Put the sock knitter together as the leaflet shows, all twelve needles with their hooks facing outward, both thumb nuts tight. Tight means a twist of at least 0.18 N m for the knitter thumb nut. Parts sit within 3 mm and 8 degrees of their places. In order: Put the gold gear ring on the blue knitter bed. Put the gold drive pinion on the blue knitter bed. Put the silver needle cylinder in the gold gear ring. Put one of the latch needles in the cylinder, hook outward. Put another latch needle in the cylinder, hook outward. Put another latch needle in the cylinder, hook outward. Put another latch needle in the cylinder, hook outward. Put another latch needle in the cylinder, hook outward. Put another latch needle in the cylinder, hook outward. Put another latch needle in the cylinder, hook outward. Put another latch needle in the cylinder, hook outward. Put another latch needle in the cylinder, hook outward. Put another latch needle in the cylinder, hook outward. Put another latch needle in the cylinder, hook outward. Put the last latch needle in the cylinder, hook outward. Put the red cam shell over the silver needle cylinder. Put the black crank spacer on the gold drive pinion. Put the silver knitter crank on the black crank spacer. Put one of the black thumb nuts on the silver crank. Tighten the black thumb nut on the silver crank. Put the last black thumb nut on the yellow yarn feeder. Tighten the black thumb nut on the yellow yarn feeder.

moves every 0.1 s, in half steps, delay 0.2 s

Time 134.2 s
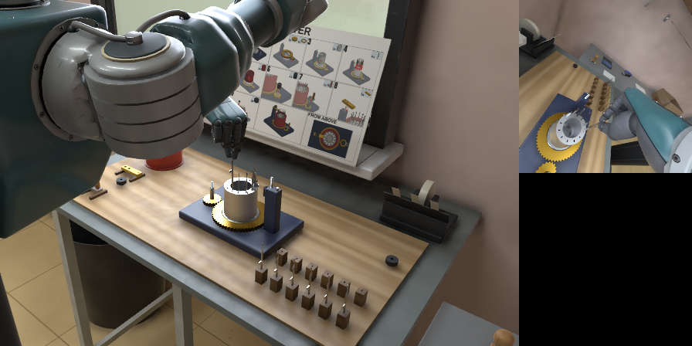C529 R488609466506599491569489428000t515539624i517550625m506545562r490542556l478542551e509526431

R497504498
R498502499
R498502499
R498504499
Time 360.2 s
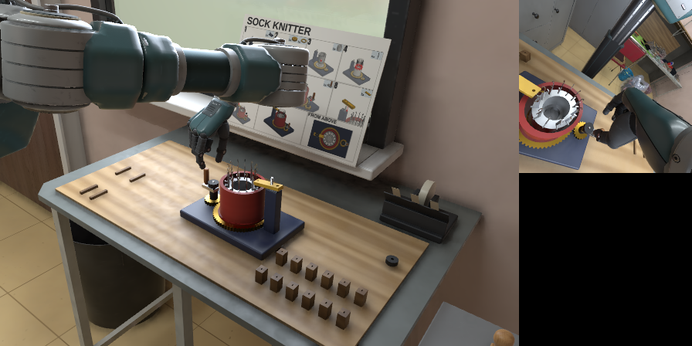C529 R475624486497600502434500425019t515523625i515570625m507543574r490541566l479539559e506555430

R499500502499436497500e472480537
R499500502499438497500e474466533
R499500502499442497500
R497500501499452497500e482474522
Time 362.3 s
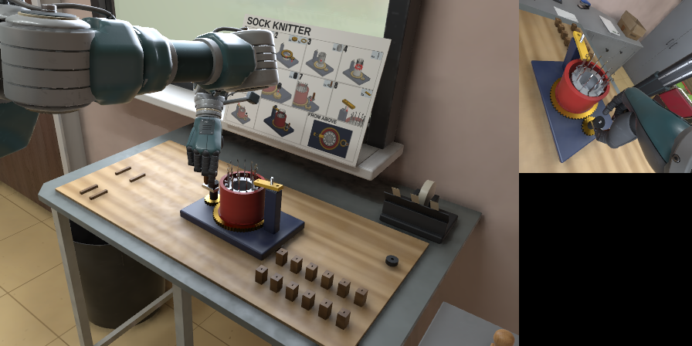C529 R476636487500600500496500400018t515524625i515570625m507543574r490541566l479539559e495554443

R497502498
hold
hold
hold
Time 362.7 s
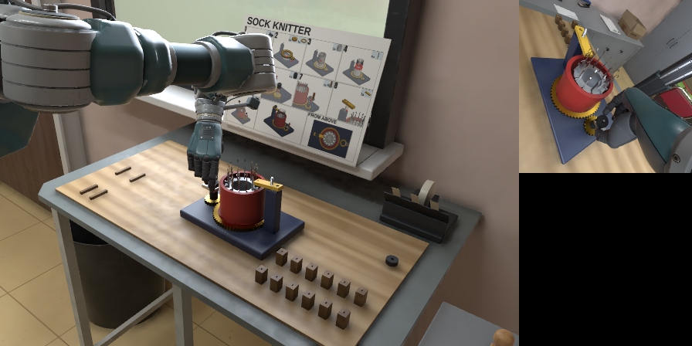C529 R476639487500600500496500400018t515524625i515570625m507543574r490541566l479539559e494556443

hold
hold
R496498500
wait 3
R498500499t500506500i500496500
R500500500
Rt500506500i500496500
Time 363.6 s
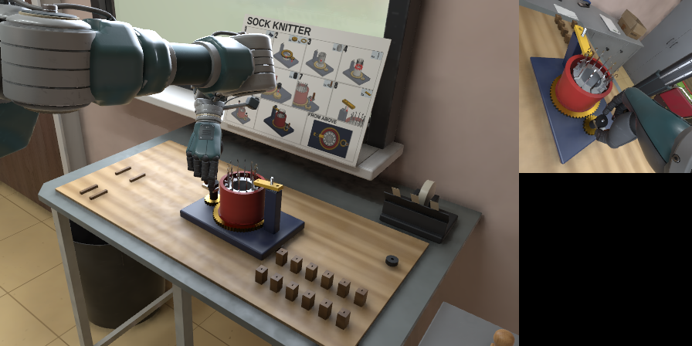C529 R476639487500600500496500400018t515524625i515570625m507543574r490541566l479539559e494556443

R498498499t500505500i500496500
Rt500500499i500495500
Rt500507498i500494498
Rt502519494i503483494m500500497r500500498l500501498
Rt503530488i505473488r500500497l501500497
Rt504532486i505471487m500500497l501501497
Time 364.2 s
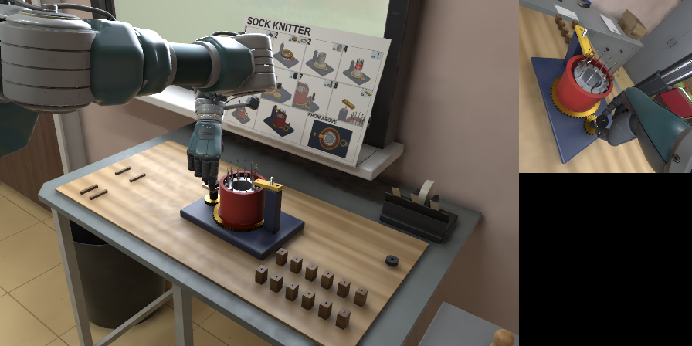C529 R476639487500600500496500400010t515529624i515564625m507543574r490541566l479539559e494556443

Rt503532486m500500497r500500497l501501497
Rt503531487m500500497r500500497
Ri505470487m500500497l500500498
R499498497500502500500m500500497r500500497l500500498
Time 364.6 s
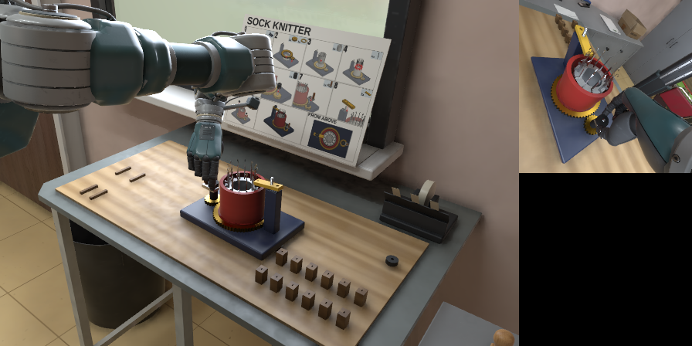C529 R476639487500600500496500400007t516531624i516564625m507544570r490541562l479540556e494556443

R499498497500514500500
R497498498500528500500m500500497r499501497l500501498
R497498498500534500500
R497498498500536500500m500500497l500501498
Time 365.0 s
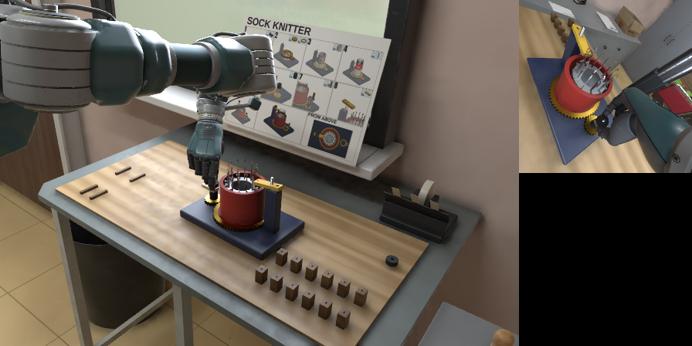C529 R476639487500600500489500401008t514531624i515563625m507544567r491541559l479540553e494556443

R497498498500536500500
R494498498500534500500t508531487i505472487m500501498r500501499l500501499
R494498498500522500500
Rt511531487r500501499
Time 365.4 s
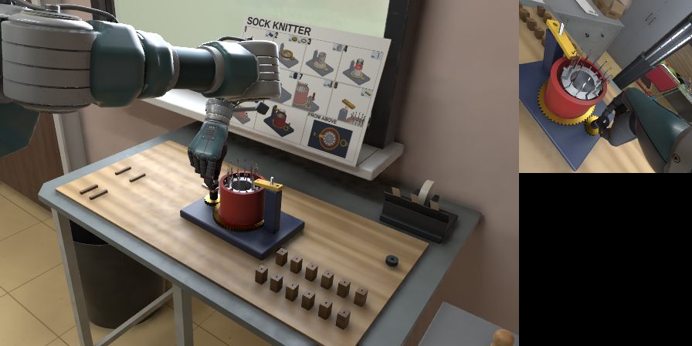C529 R477639487500600500465500406007t510531624i516563625m507544564r490541557l478541551e496558441

hold
Rt512531486r500501499
R497498498502502501500
R497498498502512501500
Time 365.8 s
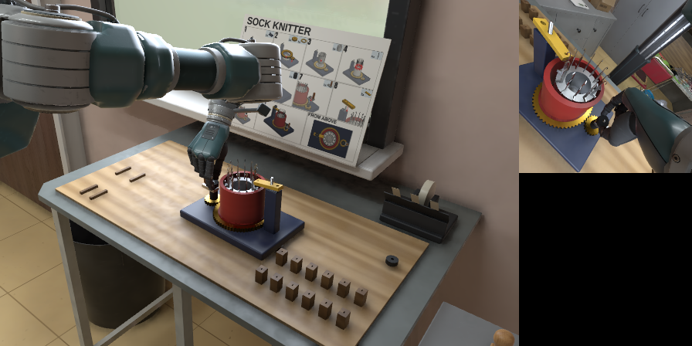C529 R476639487500600499459499409007t510531624i519563625m507545563r490542556l478542551e497558440

R497496498501524498500t513531486
R496496500501530498500
R496498500500532500500
R496496500500532500500t515532486
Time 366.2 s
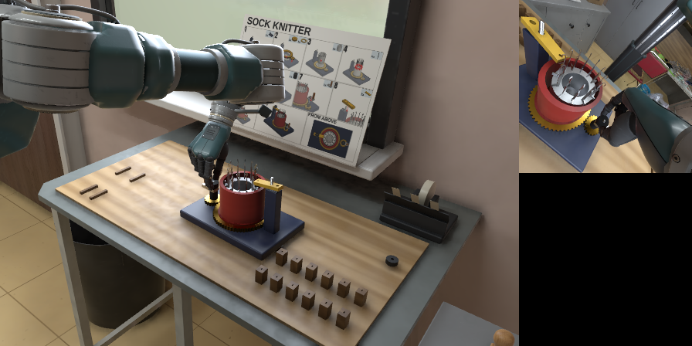C529 R476639487500600500449500414007t510531623i519562625m507545563r490543556l478542551e498558438

R496496500500530500500
R496496500502520501500t519532486
R496496500502510501500
Rt522532486
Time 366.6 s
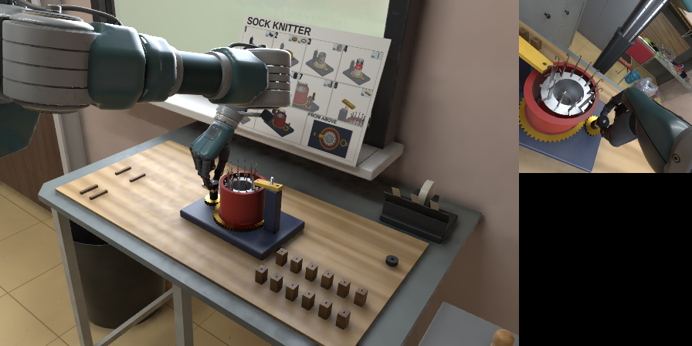C529 R477639487500600499433500426006t506532623i520562625m507545563r490543556l478542551e500559435

hold
R494496501500500500500t514525491i500477490
R496496500501488498500t506509498i499493498
R496496500501476498500t500499500i500501500
R497496501500472500500t500499500i499502500
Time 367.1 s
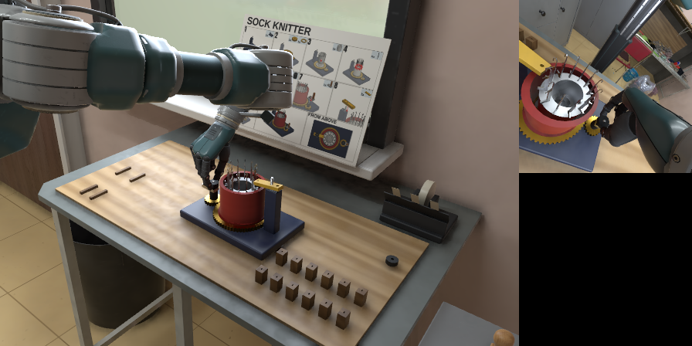C529 R476639487500600500432500427006t507532623i521561625m507545563r490543556l478542551e501559435

R497494501500476500500t500499500i500502500
R498496499500484500500t500498500i500502500
Rt501493500i499506500m500500502r500499501l500499501
Rt505492500i499509500m500499505r500499502l500500503
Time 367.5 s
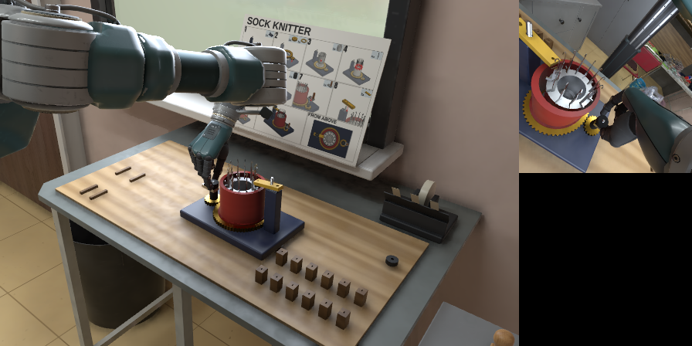C529 R476638487500600500445500416010t507530623i521564625m507545563r490543556l478542551e499559437

Rt506494501i496507501m500500506r500498506l500499504
Rt506498501i496503501m499500506r500499504l501497504
Ri497499500m499500506r500498504l501498505
R496486500t502500500i498498499r500498503l500500503
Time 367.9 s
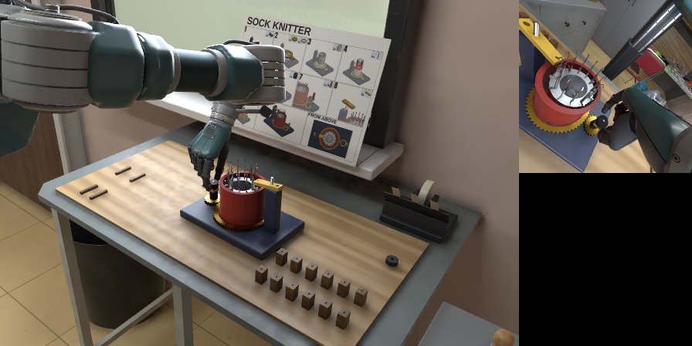C529 R476638487500600500448500415021t511522624i519572625m507544567r490542558l478541554e498559438

R496464500m500499503r500499503l500500503
R498440499t501500500e514462492
R502422497r500500502
R511408493500496500500r500500502l501500501
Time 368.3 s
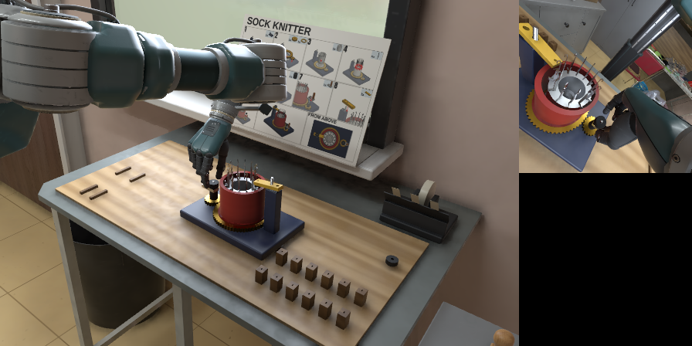C529 R476635487500600500448500415020t514522624i516571625m506544573r490539563l478540558e499557437

R523400486500492500500
R548406473500484500500r500501501
R573428459500474500500
R595462451498466499500
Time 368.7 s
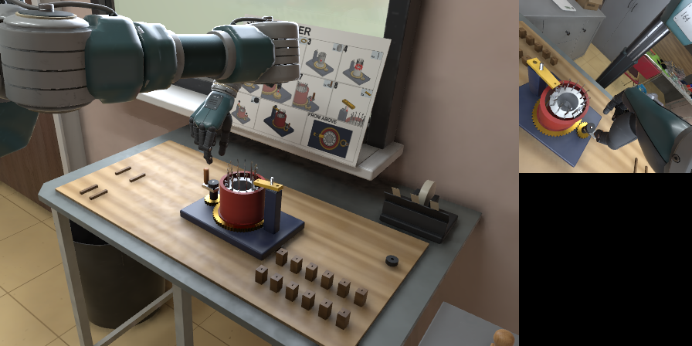C529 R479617486500600500450500413020t515522624i515571625m506543574r490539566l479539560e504547434

R607494447498464499500
R612518445498462499500
R613530444498460499500
R612538443498460499500
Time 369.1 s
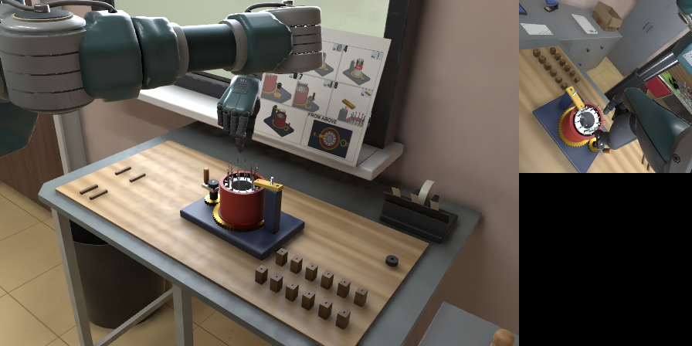C529 R497608477500600501470500405020t515522624i515571625m506543574r490540566l479539560e511541425

R609542443501462498500
R606548444501464498500
R605552446499464497500e510476480
R604554447499462497500e509482482
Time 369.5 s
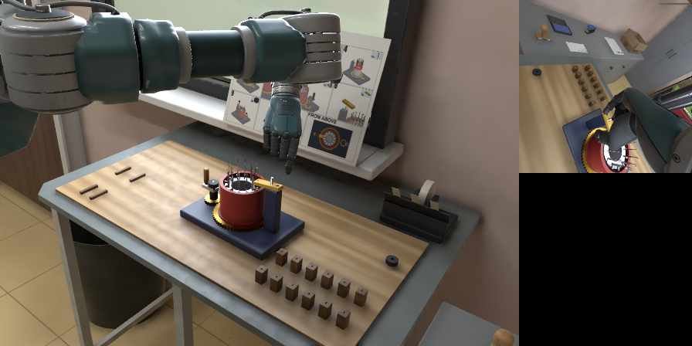C529 R521615465499600500497500400020t515522624i515571625m506543574r490540566l479539560e516542415

R606548448501462498500
R603552445500464500500
R605550446501464498500
R600552447499464497500
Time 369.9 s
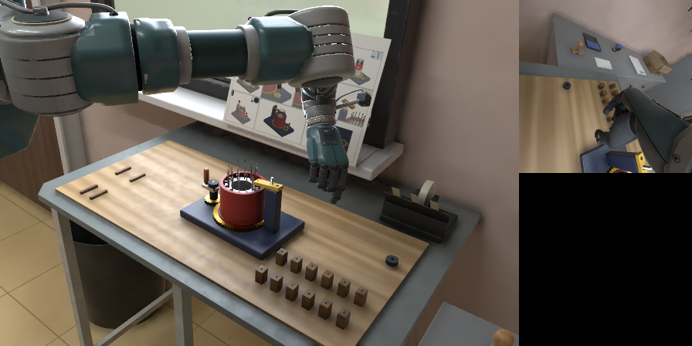C529 R543626455499600500523500403020t515522624i515571625m506543574r490540566l479539560e519540409

R595548451499466497500
R582542457501470498500
R563532464501476498500
R538520477502486497500e502528489
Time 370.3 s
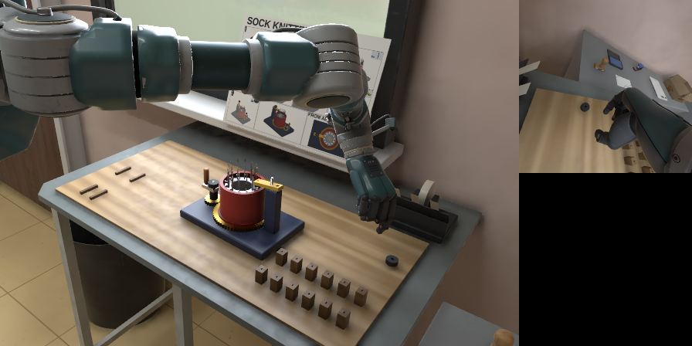C529 R564636444499600500546500411020t515522624i515571625m506543574r490540566l479539560e521545403

R515508491501494498500
hold
hold
hold
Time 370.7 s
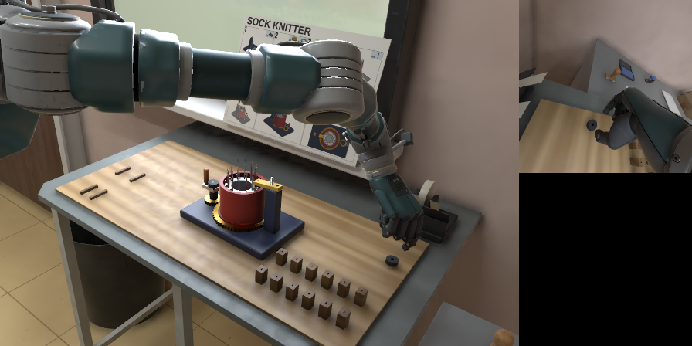C529 R574641439499600500556500417020t515522624i515571625m506543574r490540566l479539560e521549400

R497512498t500496500i499504500
R495528497
R495540497i500503500
R496544500
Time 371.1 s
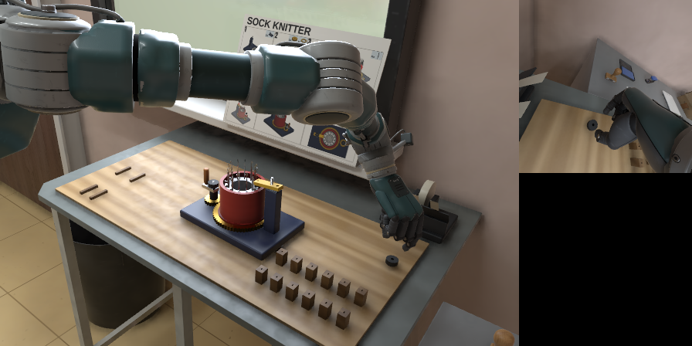C529 R573642439499600500556500417021t515522624i515572625m506543574r490540566l479539560e521550400

R496540500
R497532498
R497518498
hold
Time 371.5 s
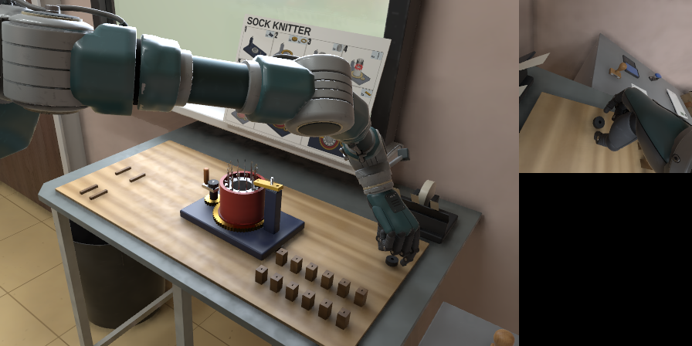C529 R573651439499600500556500417025t515519624i515575625m506543574r490540566l479539560e519555403

hold
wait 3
R497496498
hold
hold
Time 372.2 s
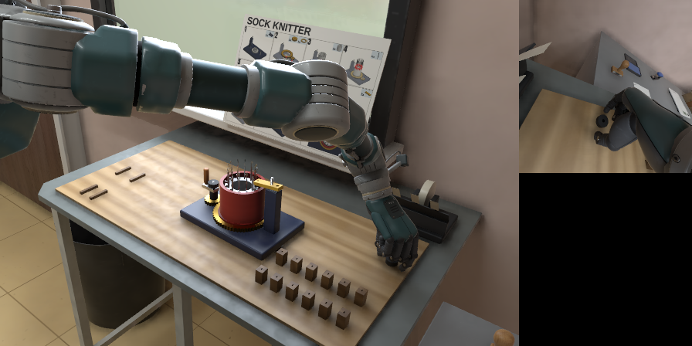C529 R573654439499600500556500417026t515518624i515575625m506543574r490540566l479539560e518557404

hold
Rt501506500i500496500
R496500500
hold
Rt500504500i500497500
Rt500504500i500497500
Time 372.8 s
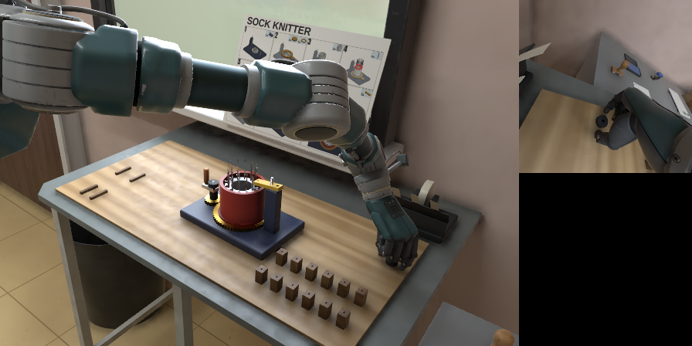C529 R573654439499600500556500417020t515522624i515573625m506543574r490540566l479539560e518557404

Ri500497500
Rt500504500i500497500
Rt500504500i500497500
Ri500497500
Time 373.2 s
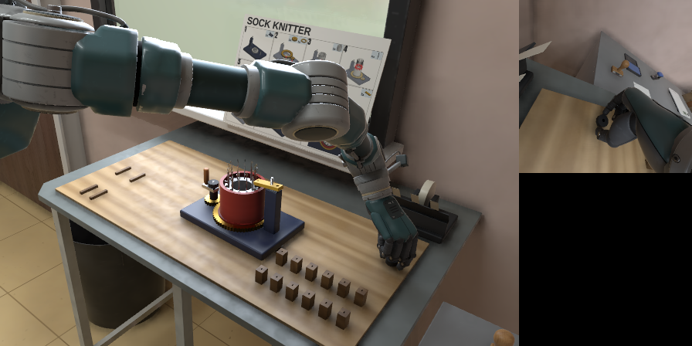C529 R573654439499600500556500417014t515527624i516570625m506543574r490540566l479539560e518557404

R497500498t499504500i499497500
Rt499499500i499499500
Rt500504499i500497499l500500499
Rt501508497i501492498m500500497r500500497l500500497
Rt502513496i502488497
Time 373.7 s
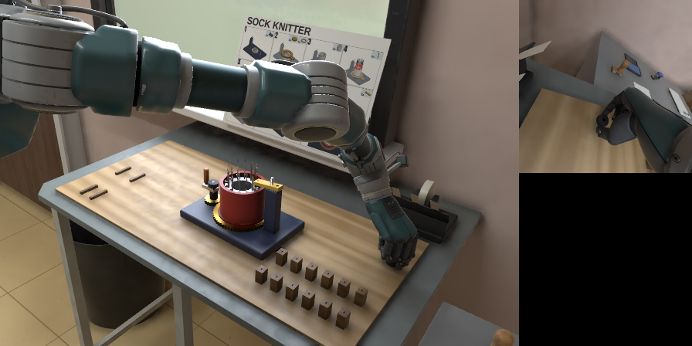C529 R573654439499600500556500417010t515530625i515567625m506543574r490540566l479539560e518557404

Rm500500497r500500497
Rt501511497m500500497r500500497l501501498
Rm500500497r500500497l501501498
Rm500500497l501501498
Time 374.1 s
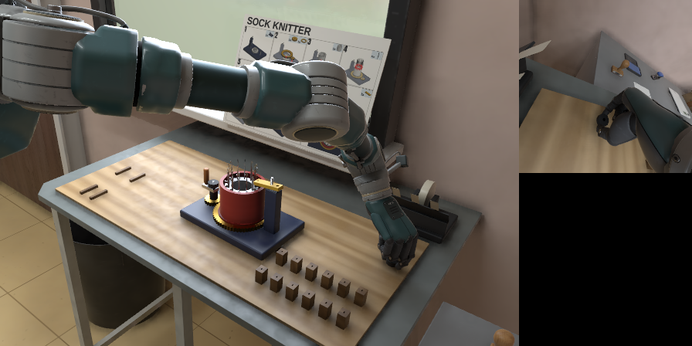C529 R573654439499600500556500417008t515532624i515566625m506543571r490540563l479539557e518557404

Rm500500497r500500497l500500498
R498494499
R497478501m500500497r500501497l500500498
R496458500
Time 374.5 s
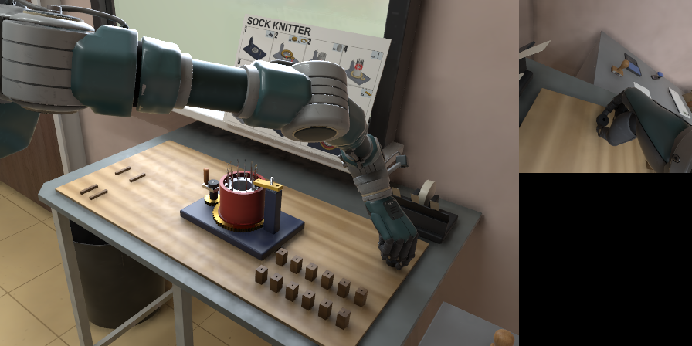C529 R573654439499600500556500417008t515532624i516566625m506543567r490540560l479540555e518557404

R488442500501502498500m500501498l500501498
R479432503501506498500
R452432512500514500500m500501498r499501499
R424436523499522502500
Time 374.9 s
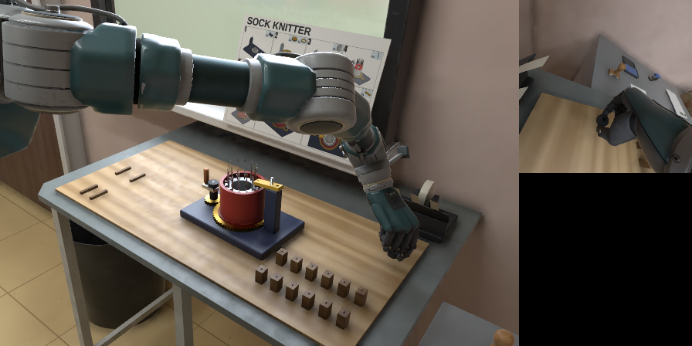C529 R573647439500600500555500417008t515532624i516566625m506544564r491541557l479541552e520553401

R405442530499528502500
R399446533500532500500m500501500r500501499l500501499
R394448533500532500500
R393446532499532502500e496480521
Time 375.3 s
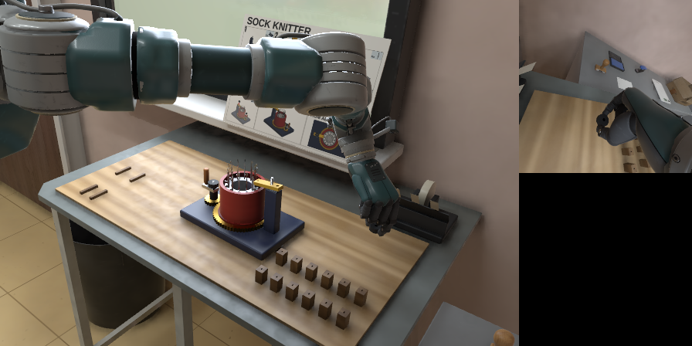C529 R560634443500600501544500410008t515532624i516566625m506545563r490542557l478541552e522545399

R394444533499532502500e495478527
R394444533499532502500
R394446533501532503500
R394448533501532503500
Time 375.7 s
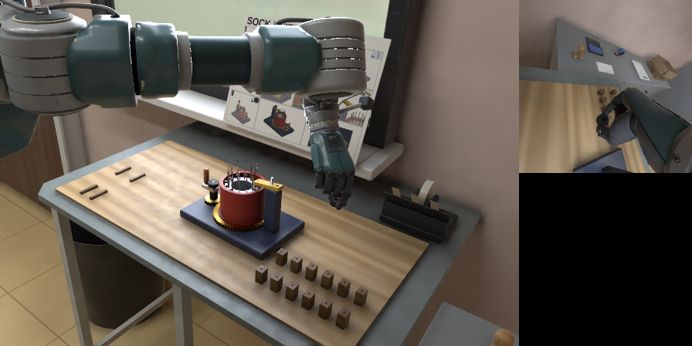C529 R539623450501600501522500403009t515532624i516566625m506545563r490542556l478542551e521540402

R400450531499532502500e488474535
R405458530499530502500e487472536
R430486522499522502500e489488529
R458518511501512503500e492510524
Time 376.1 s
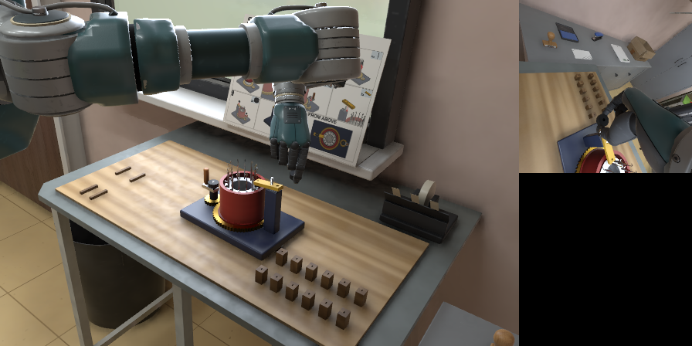C529 R519613456500600501500501400009t515532624i516566625m506545563r490542556l478542551e520537407

R482524505502506501500
hold
R496500500
hold
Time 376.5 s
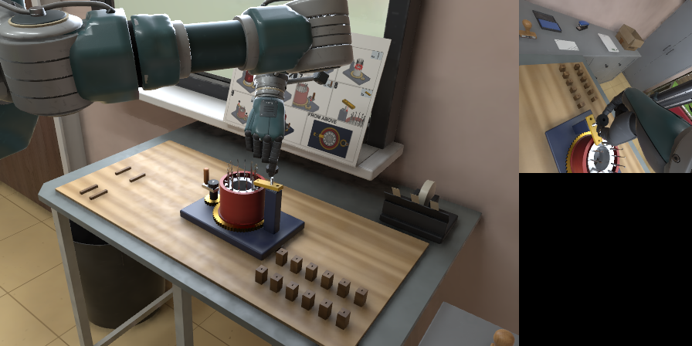C529 R509613460500600501490501401009t515532624i516566625m506545563r490542556l478542551e518536411

hold
hold
R498500499
hold
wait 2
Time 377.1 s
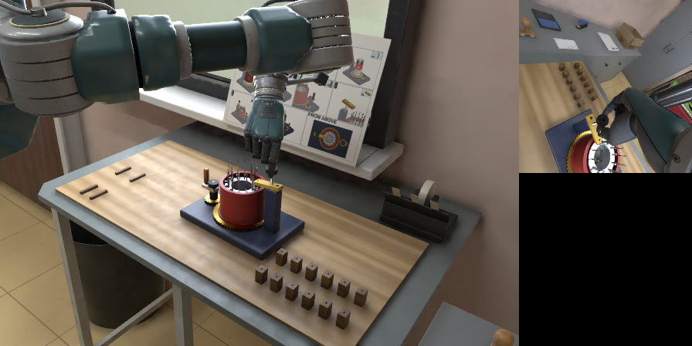C529 R509613460500600501490501401009t515532624i516566625m506545563r490542556l478542551e518536411

R497502501
R499506502498500499500
R499508502
R499508502
R497506501
R496504500
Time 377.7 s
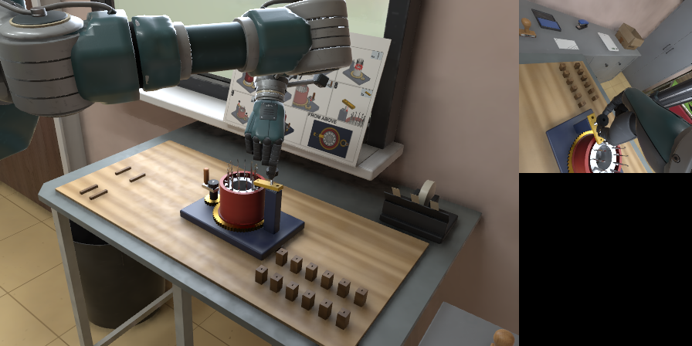C529 R509615460500600500489500401009t515532624i516566625m506545563r490542556l478542551e517537412

R496502500
R497502498
R497502498
R497502498
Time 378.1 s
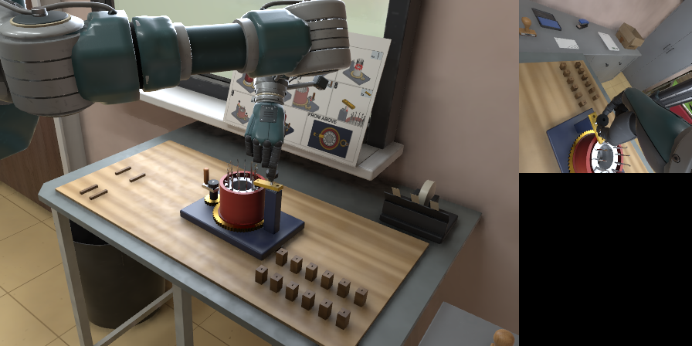C529 R509616461500600500490500401009t515532624i516566625m506545563r490542556l478542551e517537413

R497502501
R497502501
hold
R497500498
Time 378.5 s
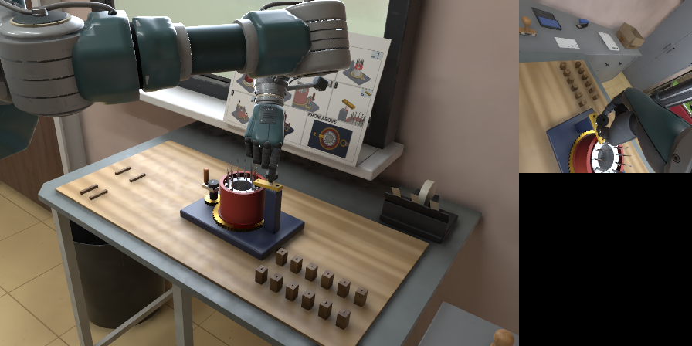C529 R509617460500600500490500401009t515532624i516566625m506545563r490542556l478542551e517537413

hold
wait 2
R498500499
R498504499
R498508499
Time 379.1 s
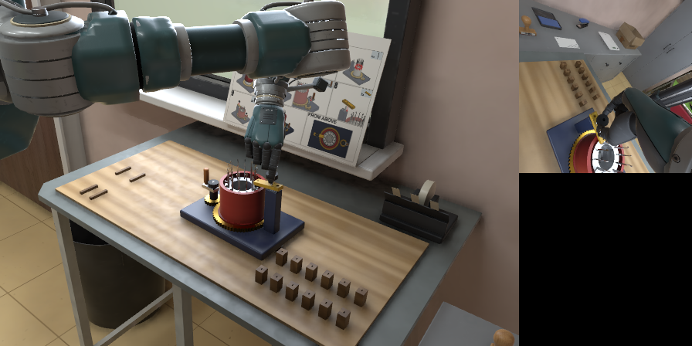C529 R509617460500600500490500401009t515532624i516566625m506545563r490542556l478542551e517538413

R497510498
R497508498
R497508498
R498506499
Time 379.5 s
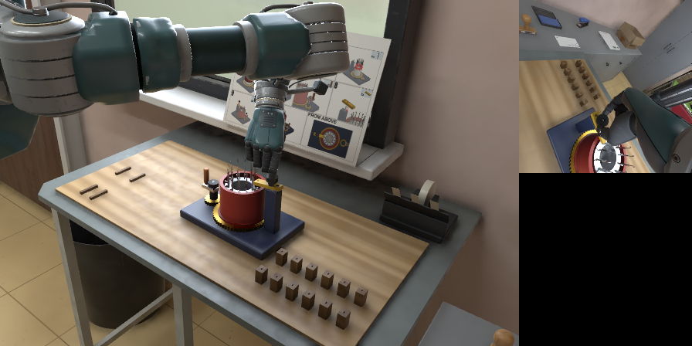C529 R509619460500600500489500401009t515532624i516566625m506545563r490542556l478542551e517538413

hold
R497498498
hold
hold
hold
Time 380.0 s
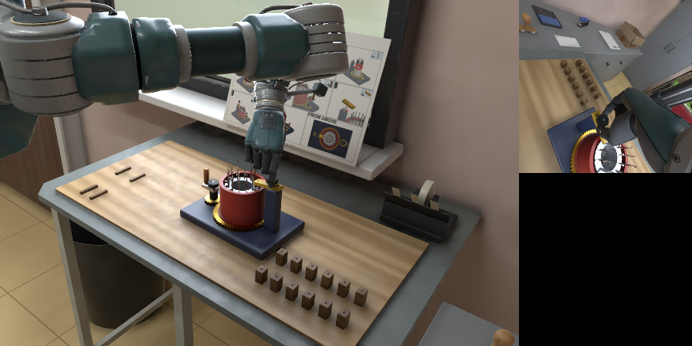C529 R509619460500600500490500401009t515531624i516565625m506545563r490542556l478542551e517539413

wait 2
Rt501510497m500500501r500500501l500500501
Rt500498500i500502500m500500502r500499502
Rt499495500i500505500m500500503l500499502
Rt495497500i505504500r500499502
Rt489501500i510500500m500500502r500500502l501499502
Rt486505500i514495500m500500502r500500502
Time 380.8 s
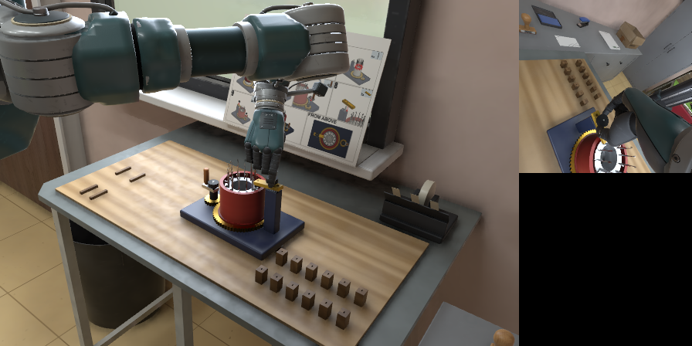C529 R509619460500600500490500401012t515529624i516567625m506545565r490541557l478542552e517539413

Rt488507500i512493500r500500502
Rt496509500i504492500m500500502l500500501
Rt505512499i496487498r500500501
Rt511514498i492484496r500500501l500500501
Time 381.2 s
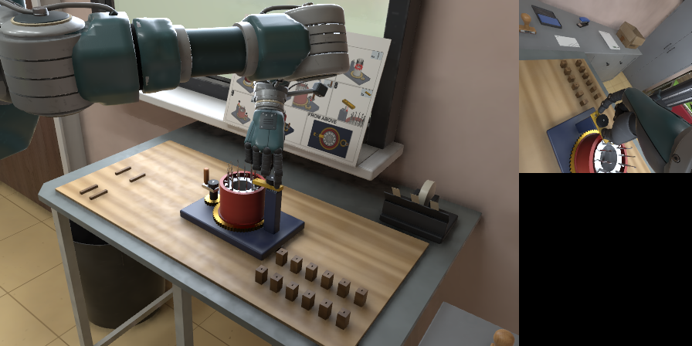C529 R509620460500600500489500401009t501531624i530566625m506545567r490541560l478541554e517539413

Rt513509499i492486496
hold
Rt512509498i492485495m500500501r500500501
Rt512509497i493485494
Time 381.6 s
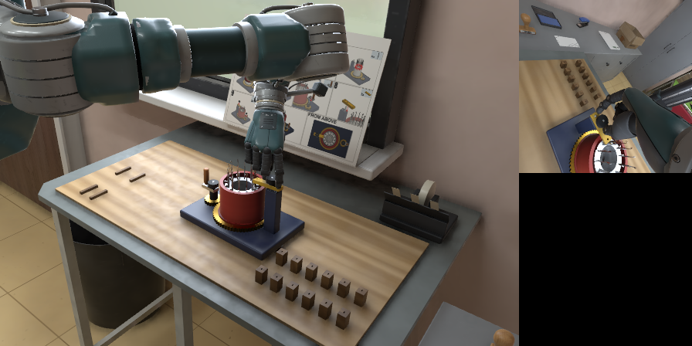C529 R509619460500600500489500401003t502537624i530565626m506545568r490541561l478541555e517539413

Rt512509497i494488495
Rt513510496i494488495
Rt513511496i494488496
Rt513513495i495487495l500500501
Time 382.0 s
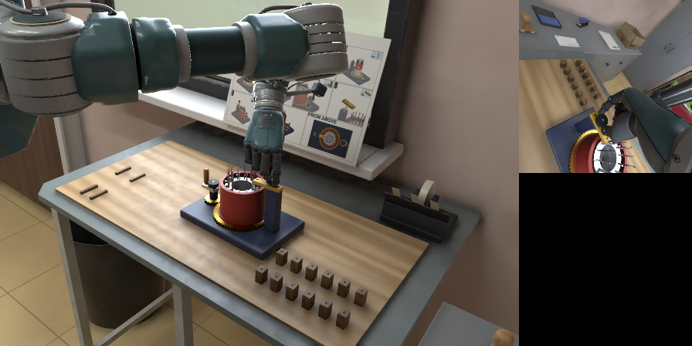C529 R509620460500600500490500401004t506535624i524563625m506545569r490541562l478541555e517539413

hold
Rt506500500i498501500
R501498498t504497500i499504500
Rt503496500i499505500
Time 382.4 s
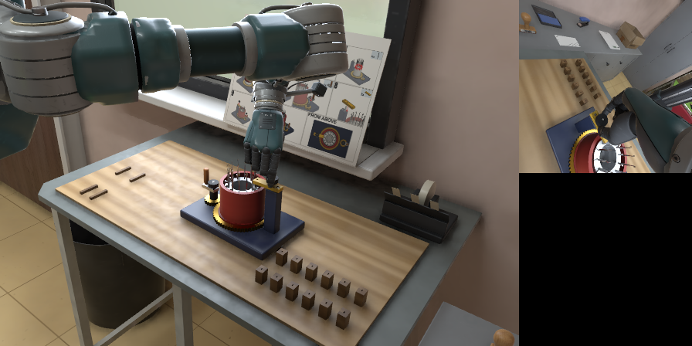C529 R509620461500600500490500401009t513531624i516565625m506545569r490541562l478541556e517539413

Rt499497499i502503499
Rt492499500i508501500
Rt485504500i513496500
Rt485507500i514493500
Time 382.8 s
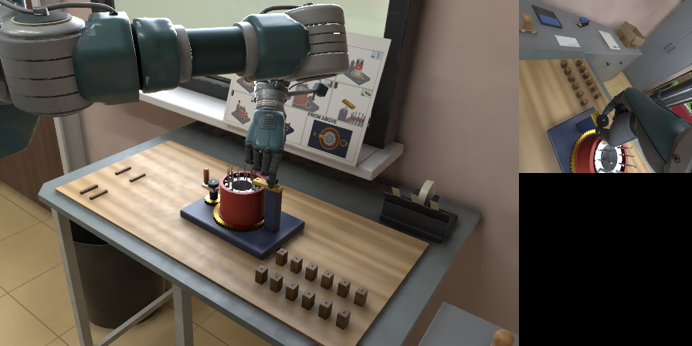C529 R510620460500600500489500401014t516528624i515569625m506545569r490541562l478541556e517539413

Rt491509500i508492500
Rt501511499i500490498
Rt509513498i494487497
Rt511513498i493487496
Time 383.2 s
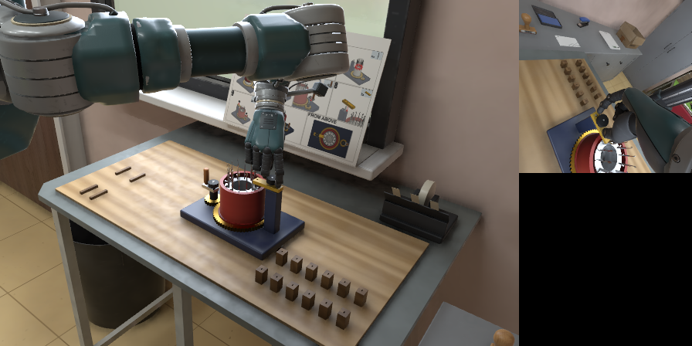C529 R509620460500600500490500401006t500533624i531563625m506545569r490541562l478541556e517539413

Rt512508499i494491497
hold
Rt512508498i494491496
Rt513509497i494490496
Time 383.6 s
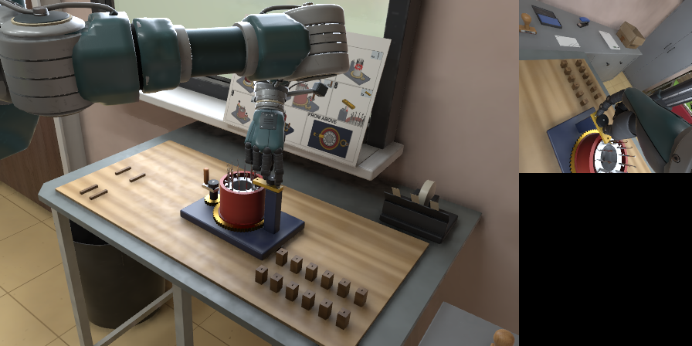C529 R509620460500600500489500401000t502537624i528560625m506545569r490541562l478541556e517539413

Rt513510496i493490496
Rt513512495
Rt513514495i495488495
hold
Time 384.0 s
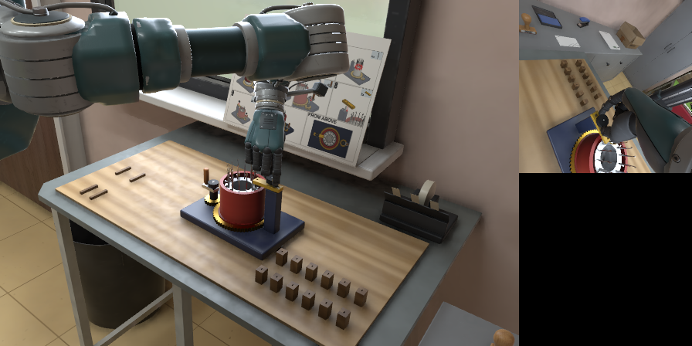C529 R509620460500600500490500401006t507533624i523563625m506545569r490541562l478541556e517539413

Ri498487496
Rt504499499i498502500
Rt502496499i498505500
Rt500496500i500505500
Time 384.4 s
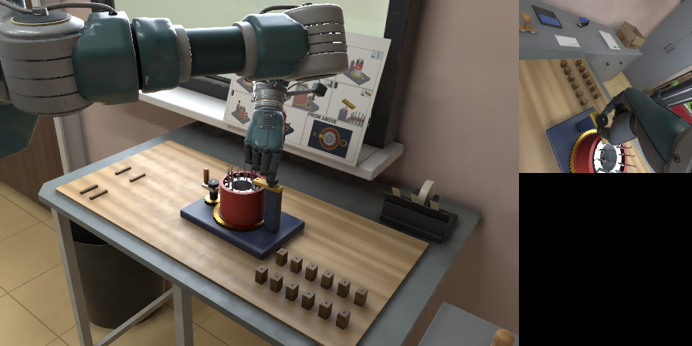C529 R509620461500600500490500401009t514531624i516565625m506545569r490541562l478541556e517539413

Rt494498500i505502500
Rt488502500i512498500
Rt485507500i515494500
Rt489509500i511492500
